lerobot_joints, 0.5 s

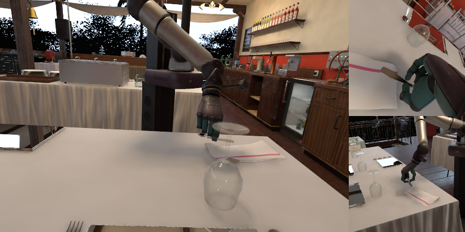R joints 78 68 59 110 57 -54 -77, 474 -298 50, 0 0 -100, 59 -81 0, 1, tips 18 34 107, 19 55 108, 7 45 64, -10 42 57, -22 41 52. Torso joints 675. Camera 773 -811 285, -65 71 -27, 73 68 6
{"j1.pos": 77.7, "j2.pos": 67.9, "j3.pos": 58.5, "j4.pos": 109.6, "j5.pos": 57.4, "j6.pos": -53.8, "j7.pos": -77.2, "grip.pos": 1, "thumb_x.pos": 17.5, "thumb_y.pos": 33.8, "thumb_z.pos": 106.7, "index_x.pos": 19.1, "index_y.pos": 55.1, "index_z.pos": 108.1, "middle_x.pos": 6.8, "middle_y.pos": 44.6, "middle_z.pos": 63.9, "ring_x.pos": -10.3, "ring_y.pos": 42.2, "ring_z.pos": 57.3, "little_x.pos": -21.8, "little_y.pos": 41.4, "little_z.pos": 51.8, "t1.pos": 674.5}

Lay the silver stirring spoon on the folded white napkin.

{"j1.pos": 65.9, "j2.pos": 71.7, "j3.pos": 59.1, "j4.pos": 106.4, "j5.pos": 55.0, "j6.pos": -49.4, "j7.pos": -85.5, "grip.pos": 0, "thumb_x.pos": 17.0, "thumb_y.pos": 36.1, "thumb_z.pos": 105.2, "index_x.pos": 19.8, "index_y.pos": 50.7, "index_z.pos": 105.8, "middle_x.pos": 6.8, "middle_y.pos": 44.7, "middle_z.pos": 63.9, "ring_x.pos": -10.6, "ring_y.pos": 41.7, "ring_z.pos": 57.2, "little_x.pos": -21.4, "little_y.pos": 41.4, "little_z.pos": 51.7, "t1.pos": 675.0}
